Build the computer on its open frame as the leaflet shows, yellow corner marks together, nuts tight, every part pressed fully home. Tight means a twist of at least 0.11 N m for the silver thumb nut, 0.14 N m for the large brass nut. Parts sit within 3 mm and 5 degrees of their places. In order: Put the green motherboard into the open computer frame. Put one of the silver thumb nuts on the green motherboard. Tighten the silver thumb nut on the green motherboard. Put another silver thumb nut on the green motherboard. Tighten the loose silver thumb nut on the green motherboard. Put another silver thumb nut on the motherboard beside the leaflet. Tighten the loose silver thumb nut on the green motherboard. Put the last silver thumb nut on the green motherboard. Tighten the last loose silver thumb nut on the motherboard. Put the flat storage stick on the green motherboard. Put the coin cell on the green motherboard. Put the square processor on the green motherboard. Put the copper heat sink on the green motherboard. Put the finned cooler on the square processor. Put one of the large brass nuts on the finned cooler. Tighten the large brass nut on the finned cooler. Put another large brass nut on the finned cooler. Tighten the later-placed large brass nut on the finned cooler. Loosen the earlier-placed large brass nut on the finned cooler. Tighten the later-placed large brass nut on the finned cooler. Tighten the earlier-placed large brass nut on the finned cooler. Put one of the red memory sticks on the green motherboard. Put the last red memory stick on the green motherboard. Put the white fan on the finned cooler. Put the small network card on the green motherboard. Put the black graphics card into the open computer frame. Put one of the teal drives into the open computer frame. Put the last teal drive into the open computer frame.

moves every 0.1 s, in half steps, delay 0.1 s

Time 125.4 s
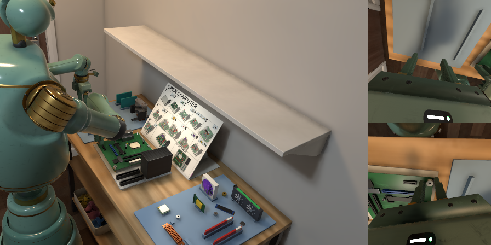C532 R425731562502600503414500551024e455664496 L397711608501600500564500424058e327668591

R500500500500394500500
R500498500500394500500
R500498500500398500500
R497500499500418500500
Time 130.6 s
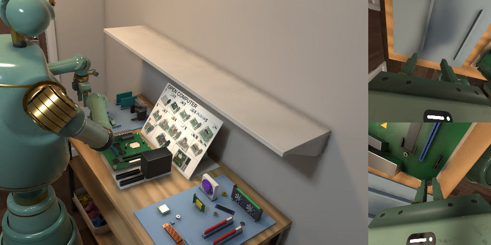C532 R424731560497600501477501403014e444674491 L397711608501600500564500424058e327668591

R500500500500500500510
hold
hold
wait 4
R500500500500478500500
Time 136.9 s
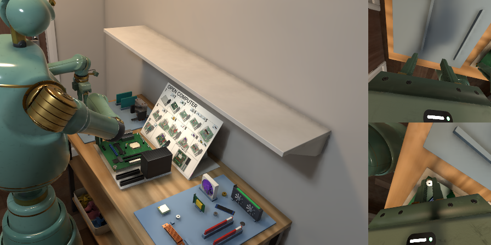C532 R426731562504600499525500597014e454666495 L397711608501600500564500424058e327668591

R498500501500608500500
R498500501500606500500e495504498
R498502501501606502500
R498502501501606502500
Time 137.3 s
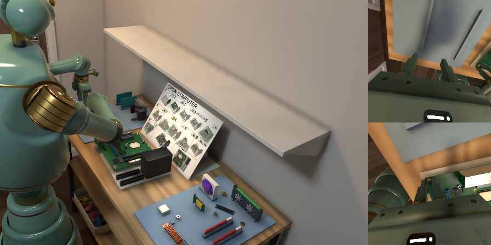C532 R426731561502600497588500548014e452668495 L397711608501600500564500423058e327668591

R498502501500606500500
R498502501500606500500
R498502501502606499500
R498502501502606499500
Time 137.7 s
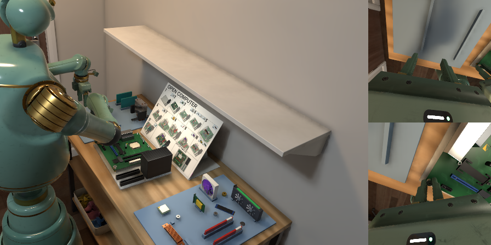C532 R426731560499600496595500470014e450670494 L397711608501600500564500424058e327668591

R498502501501608502500
R498502501501608502500e490508496
R498502501500606500500
R498502501500602500500
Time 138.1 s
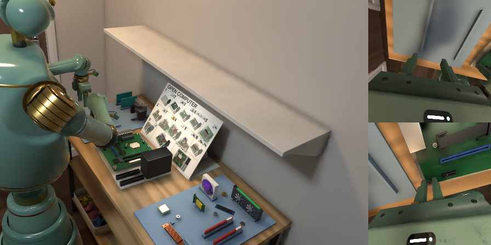C532 R425731560497600499543500410014e448672492 L397711608501600500564500423058e327668591

R500502500502584499500
R500502500502560499500
R500502500500532500500
hold
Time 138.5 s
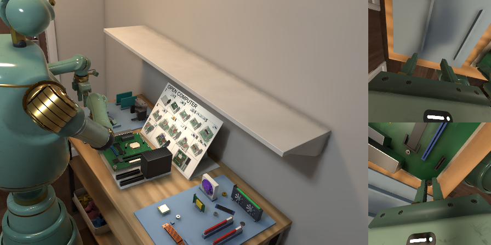C532 R424732560497600501482501402014e445674491 L397711608501600500564500424058e327668591

hold
hold
hold
R500502500500500500514
R500502500500500500510
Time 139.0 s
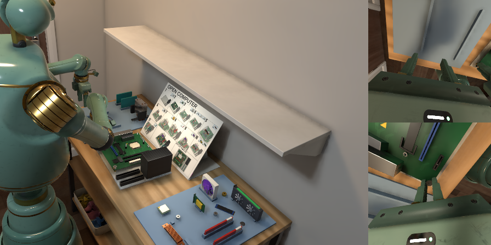C532 R424732560497600501477500403014e444674491 L397711608501600500564500423058e327668591

hold
hold
hold
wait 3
R499500498500478500500
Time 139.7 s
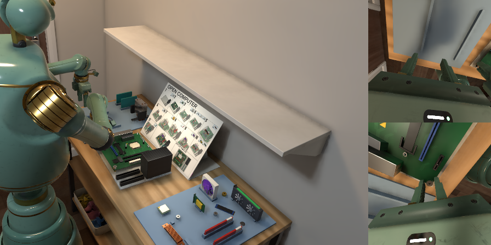C532 R424732560497600501477500403024e444674491 L397711608501600500564500424058e327668591

R499498498500452500500
R500498500500428500500
R500498500500410500500e521486504
R501500497500400500500
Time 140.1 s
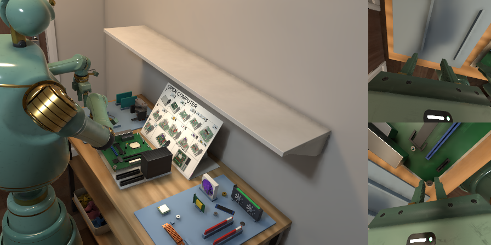C532 R425732560497600500510500400024e446673492 L397711608501600500564500424058e327668591

R502498499500398500500
R500498500500400500500
R500498500500400500500
R499498498500398500500
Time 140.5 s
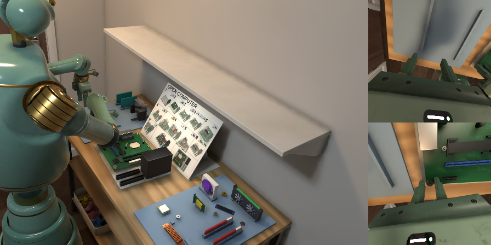C532 R426732560498600498576500435024e449671493 L397711608501600500564500423058e327668591

R499498498500398500500
R499500498500398500500
R502500499500400500500
R502498499499400498500
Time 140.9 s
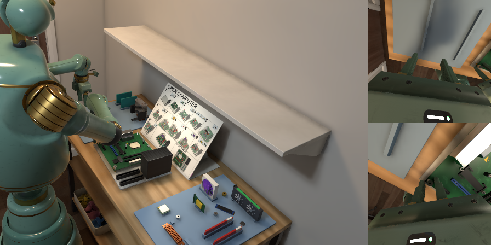C532 R426732561500600497600500507024e452669494 L397711608501600500564500423058e327668591

R501498497499398498500
R499500498500398500500
R500500500500400500500
R500498500500400500500
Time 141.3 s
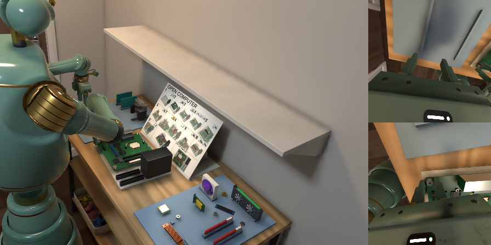C532 R426731561503600498566500575024e453667494 L397711608501600500564500424058e327668591

R500498500500402500500
R501498502500420500500
R500498500500442500500
R500500500500468500500
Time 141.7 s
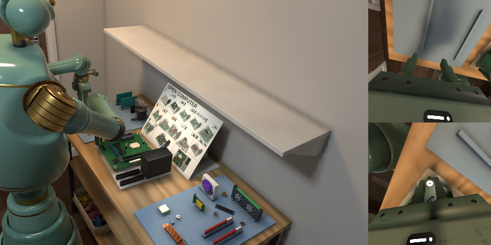C532 R426731562503600500502500600024e454665495 L397711608501600500564500424058e327668591

hold
hold
R499498498500502500476
hold
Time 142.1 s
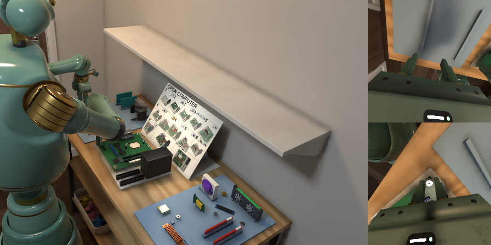C532 R426731562503600500488500599024e454665496 L397711608501600500564500424058e327668591

hold
hold
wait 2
R500500500500502500500
R500500500500520500500
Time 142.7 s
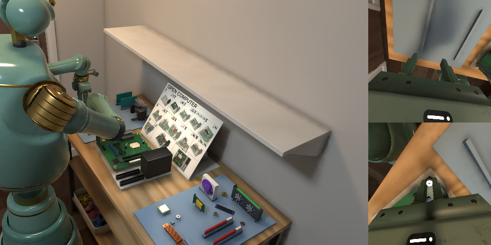C532 R426731562503600500489500599015e455665495 L397711608501600500564500424058e327668591

R500500500500544500500
R500500500500572500500
R499500498500592500500
R497500499500600500500e497502499
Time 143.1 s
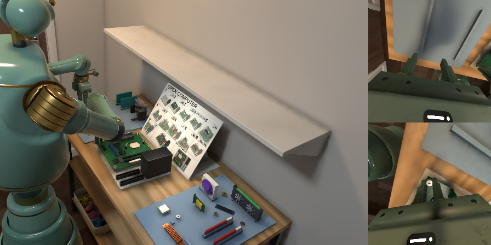C532 R426731562503600499530500595015e454666495 L397711608501600500564500423058e327668591

R497500499500600500500
R497500499500600500500
R497500499500602500500
R497500499501602502500
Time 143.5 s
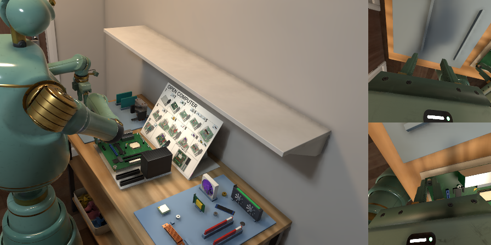C532 R426731561502600497588500547015e453667495 L397711608501600500564500423058e327668591

R497500499501600502500
R497500499501600502500
R498500501501602502500
R498502501501602502500
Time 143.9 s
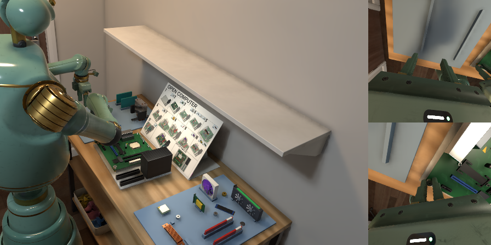C532 R426731560499600497596500473015e451669493 L397711608501600500564500424058e327668591

R498502501500602500500
R498502501500602500500e490508497
R497502499501602502500
R498502501501602502500
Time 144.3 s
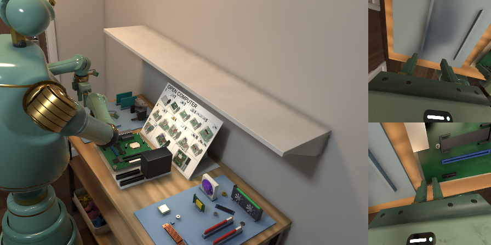C532 R425731560497600499550500413014e449671493 L397711608501600500564500424058e327668591

R498502501501600502500
R498502501500580500500
R500502500500558500500
R500502500500532500500
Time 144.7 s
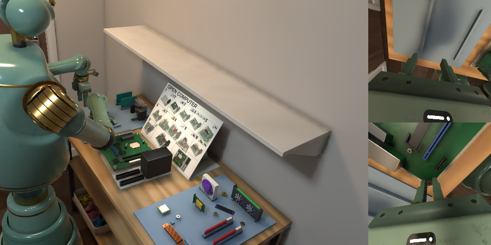C532 R424732560497600501486500401015e445673492 L397711608501600500564500424058e327668591

hold
hold
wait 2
R500500500500500500514
R500500500500500500509
